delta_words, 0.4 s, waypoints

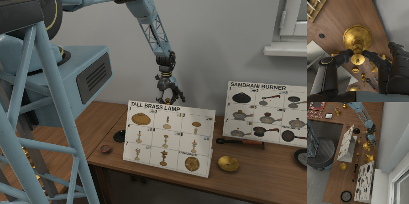R 37 673 1132, 0 100 0, 83 0 56, 27, tips 0 -26 176, 30 94 176, 0 24 178, -30 97 176. Camera 805, -4 50 86, 100 7 0

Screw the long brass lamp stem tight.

R left 1 cw 38 close 15t500508497i500500500m500487496r500500500
